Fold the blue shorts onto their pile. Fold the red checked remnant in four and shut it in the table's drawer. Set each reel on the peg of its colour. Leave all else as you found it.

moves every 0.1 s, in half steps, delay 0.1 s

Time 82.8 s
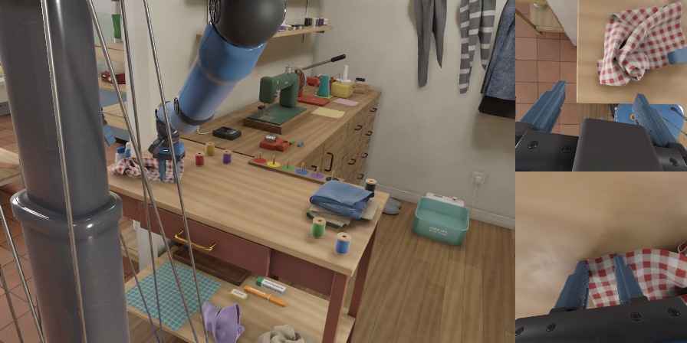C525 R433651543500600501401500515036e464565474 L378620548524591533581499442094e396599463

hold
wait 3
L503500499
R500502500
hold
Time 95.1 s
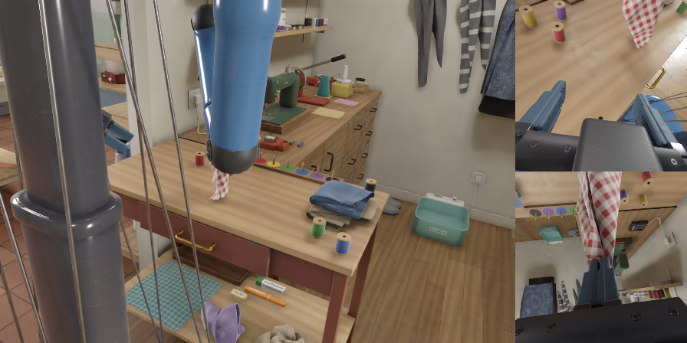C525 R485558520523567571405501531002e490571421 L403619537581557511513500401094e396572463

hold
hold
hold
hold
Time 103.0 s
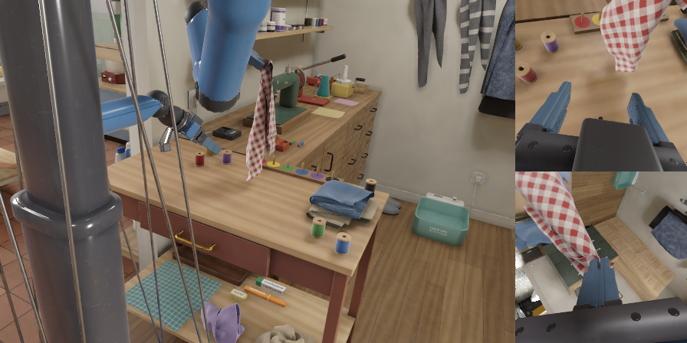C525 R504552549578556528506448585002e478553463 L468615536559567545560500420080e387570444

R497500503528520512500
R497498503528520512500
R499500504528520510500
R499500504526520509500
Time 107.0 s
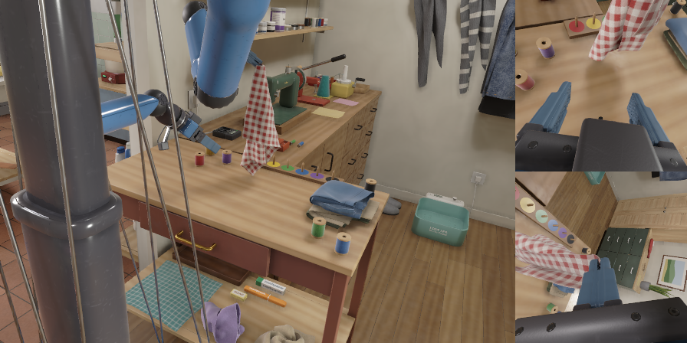C525 R502552552578556529549417527002e477551465 L468614537565564540553499415080e390570445

L502486520504532489470
L501484522506534489500
L503484520504534489500
L503482520504534489500
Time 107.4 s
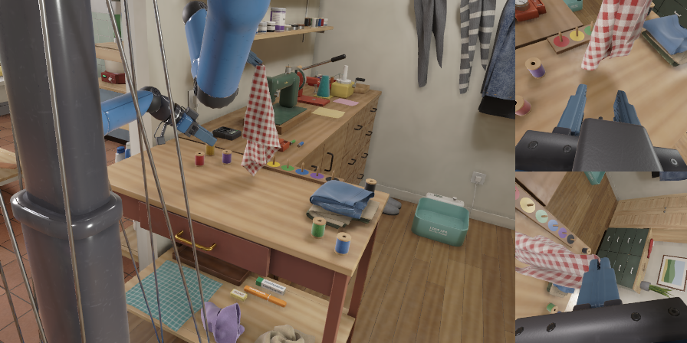C525 R502552552578556529549417527002e477551465 L469611541578558525532499405040e395572452

L503482520504536489500
L504484518502536488500
L505486517502532488500
L504486514501530490500
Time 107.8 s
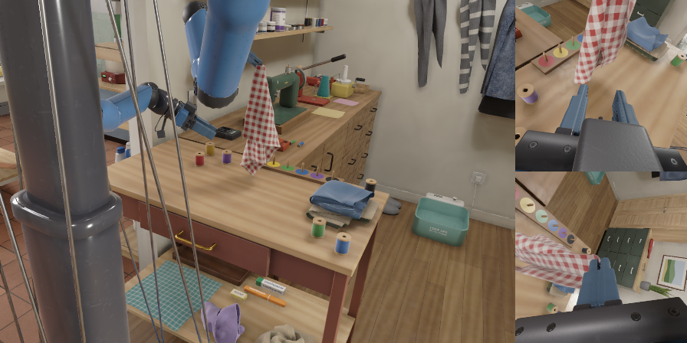C525 R502552552578556529549417527002e477551465 L469608546587549504505500400036e400572466

L506486513499528491500
L509488510498526493500
L512490508498526493500
L514488507497526490500
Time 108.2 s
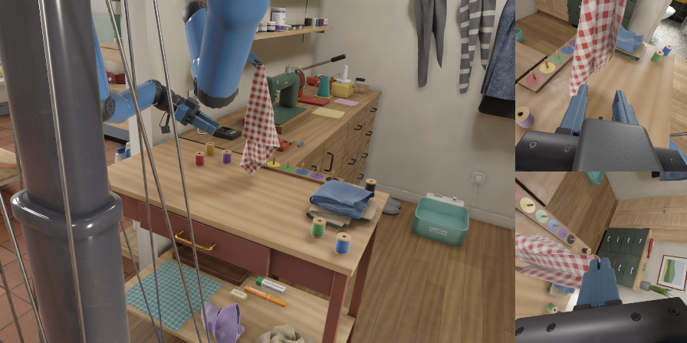C525 R502552552578556529549417527002e477551465 L471605549589543485484500401036e402570480

L518488504497526490500
L520488503496526492500
L522488504494524492500
L522488504495524490500
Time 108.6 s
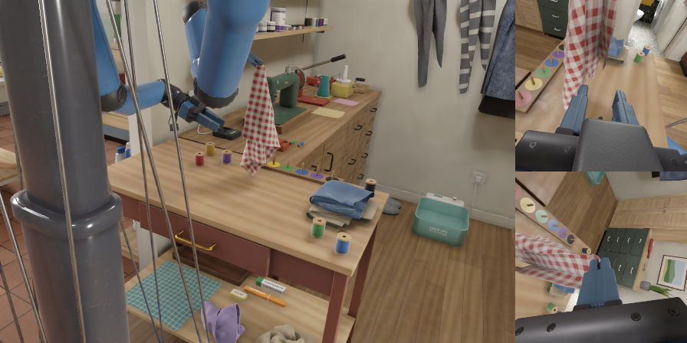C525 R502552552578556529549417527002e477551465 L475602550587535464462499407036e407564497

L521490501497522490500
L519492500498518493500
L517492500498516495500
L513492500497514497500
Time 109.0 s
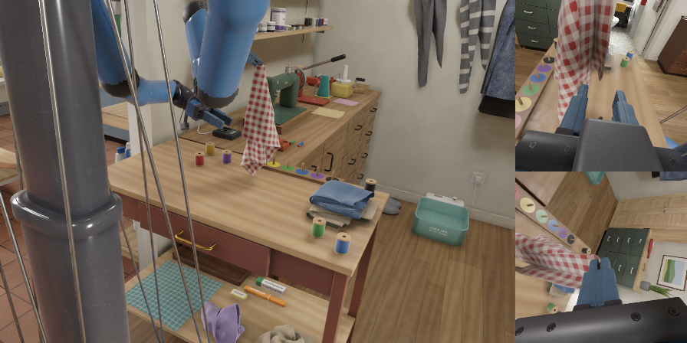C525 R502552552578556529549417527002e477551465 L479601550583529451449500414036e411559506

L508494501499510497500
hold
hold
L499498497500500500500
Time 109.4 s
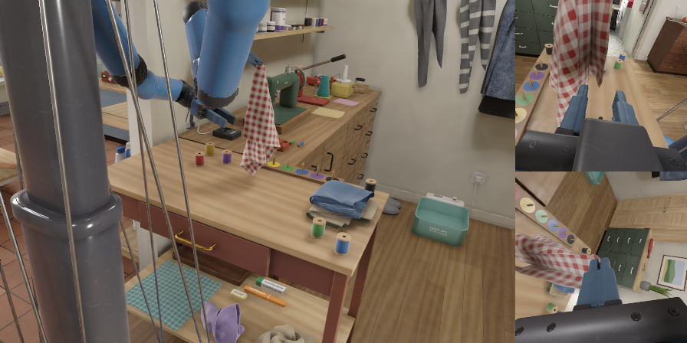C525 R502552552578556529549417527002e477551465 L481599551579526445443500418036e414554512

hold
L503500499
L510502495
L519504488
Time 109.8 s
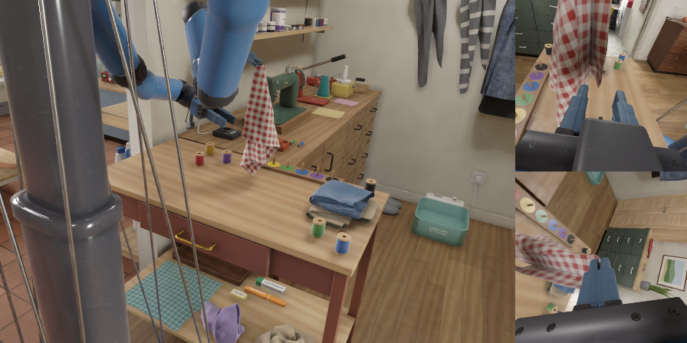C525 R502552552578556529549417527002e477551465 L482599550579526445443500418036e414554511

L528506480
L535506474
L538508471
L538508471
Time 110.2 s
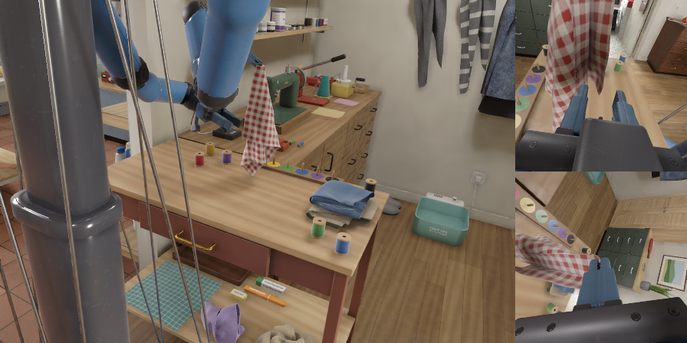C525 R502552552578556529549417527002e477551465 L487601547579526445443500418036e416556509

L537508473
L536506477
L528506482
L520504486
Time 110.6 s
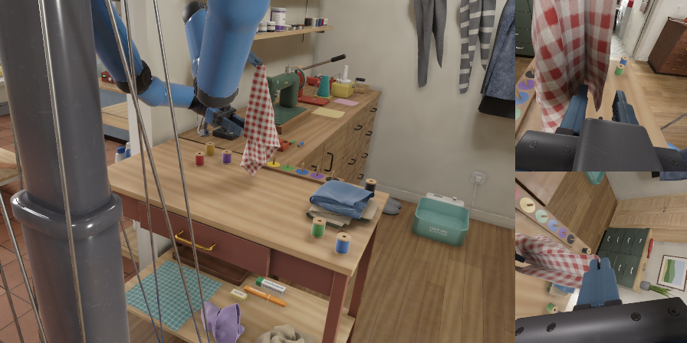C525 R502552552578556529549417527002e477551465 L496602541579526445443500418036e419557505

L509502493
hold
hold
hold
